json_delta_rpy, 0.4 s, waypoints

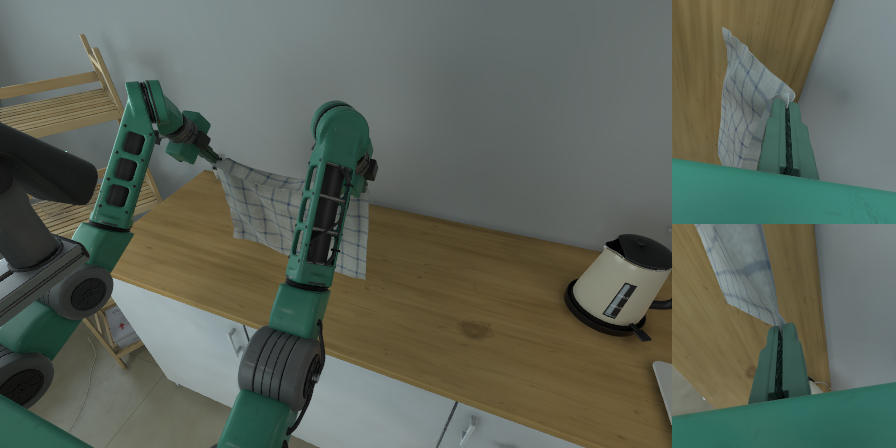R 707 -207 1216, 56 0 -83, 83 0 56, 2. L 708 203 1216, 57 0 -82, 82 0 57, 2. Base. Camera 75 -403 1655, 71 30 -63, 37 -93 -3

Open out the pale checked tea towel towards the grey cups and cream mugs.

{"right": {"position": {"x": 0.2, "y": -0.3, "z": 0.3}, "rotation": {"roll": 0.1, "pitch": 0.2, "yaw": 0.0}, "grip": 0.00}, "left": {"position": {"x": -0.2, "y": 0.4, "z": 0.3}, "rotation": {"roll": 0.3, "pitch": 0.3, "yaw": 0.0}, "grip": 0.00}, "base": {"forward": 1.0, "left": 30.7, "turn_left": 0.0}}
